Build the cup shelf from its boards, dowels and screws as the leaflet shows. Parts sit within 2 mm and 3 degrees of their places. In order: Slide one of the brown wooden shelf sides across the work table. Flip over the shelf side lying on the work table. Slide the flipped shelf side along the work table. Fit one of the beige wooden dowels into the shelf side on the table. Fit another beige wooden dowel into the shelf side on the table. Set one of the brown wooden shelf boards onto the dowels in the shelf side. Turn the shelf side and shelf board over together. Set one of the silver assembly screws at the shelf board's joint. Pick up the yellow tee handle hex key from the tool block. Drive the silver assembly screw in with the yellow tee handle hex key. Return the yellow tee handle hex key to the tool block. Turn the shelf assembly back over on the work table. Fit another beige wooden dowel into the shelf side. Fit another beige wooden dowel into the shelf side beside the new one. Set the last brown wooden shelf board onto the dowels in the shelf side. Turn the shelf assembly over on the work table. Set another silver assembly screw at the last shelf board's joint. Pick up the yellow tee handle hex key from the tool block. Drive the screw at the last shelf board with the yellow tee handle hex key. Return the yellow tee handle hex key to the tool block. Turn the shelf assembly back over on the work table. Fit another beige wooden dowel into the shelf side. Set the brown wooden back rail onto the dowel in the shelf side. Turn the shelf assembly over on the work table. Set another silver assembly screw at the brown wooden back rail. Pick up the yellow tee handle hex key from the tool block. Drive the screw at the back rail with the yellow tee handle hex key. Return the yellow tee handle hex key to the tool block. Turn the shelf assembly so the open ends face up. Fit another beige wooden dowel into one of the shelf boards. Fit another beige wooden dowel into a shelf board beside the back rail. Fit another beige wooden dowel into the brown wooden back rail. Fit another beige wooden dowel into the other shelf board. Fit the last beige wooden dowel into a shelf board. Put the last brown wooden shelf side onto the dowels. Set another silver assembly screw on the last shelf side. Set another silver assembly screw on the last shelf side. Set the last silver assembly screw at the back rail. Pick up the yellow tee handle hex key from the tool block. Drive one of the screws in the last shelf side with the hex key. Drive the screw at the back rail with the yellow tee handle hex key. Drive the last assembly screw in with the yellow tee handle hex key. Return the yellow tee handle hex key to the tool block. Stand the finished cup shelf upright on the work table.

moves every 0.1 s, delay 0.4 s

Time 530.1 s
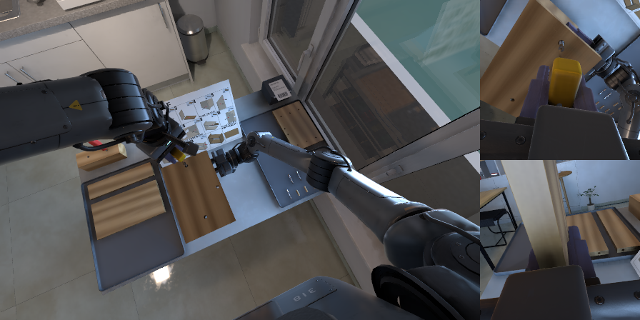C571 R463684300409498459459500591020e563627286 L461629298502600501559498581026e427514245

L499500501500456500500
L500500501500456500500
L500500500500456500500
L500500500500456500500
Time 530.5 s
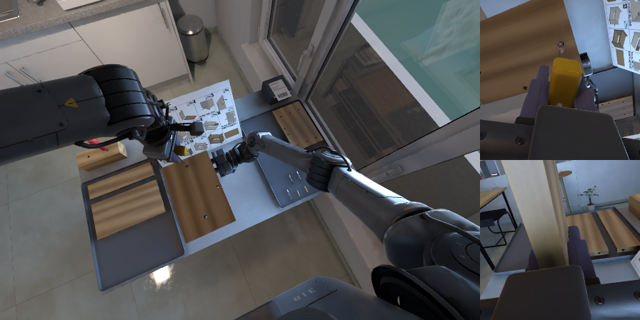C571 R463684300409498459459500591020e563627286 L461629298501600502502498600026e421521246

L499499501500456500500e497507502
L499500500500456500500
L501500500500456501500
L501501500500456501500
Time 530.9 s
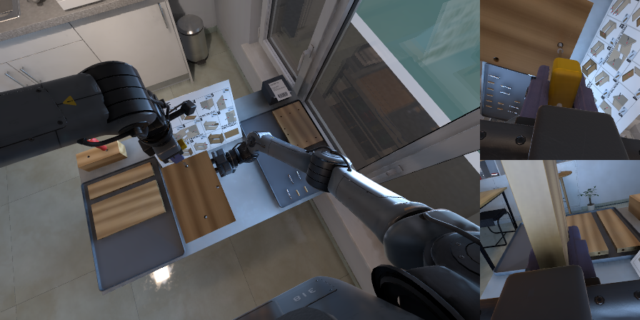C571 R463684300409498459459500591020e563627286 L461630298500600502438498579026e417526246

L500500501500456500500e499504501
L499500500500456500500
L499499500500456500500
L500500500500456500500e497508501
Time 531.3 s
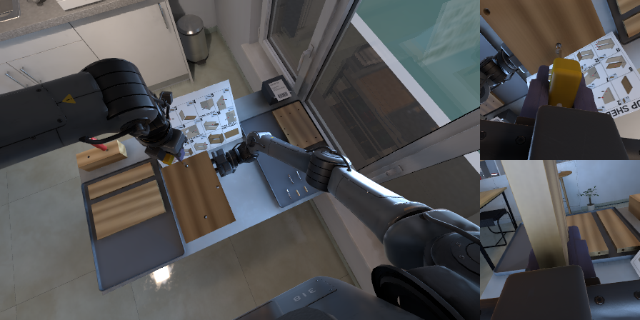C571 R463684300409499459459500591020e563626286 L461630298498600501402498522026e416530247

L500499500500456500500
L500499500500456500500e499503500
L499500500500456500500e502496500
L500500500500456500500e502496500
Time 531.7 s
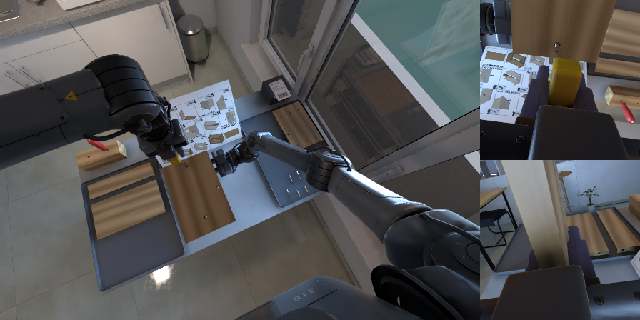C571 R463684300409498459459500591020e563627286 L461630298498600500410498456026e415533248

L500499500500456500500
L500500500500456500500e500500500
L500500500500456500500e501497500
L501499500500456500500
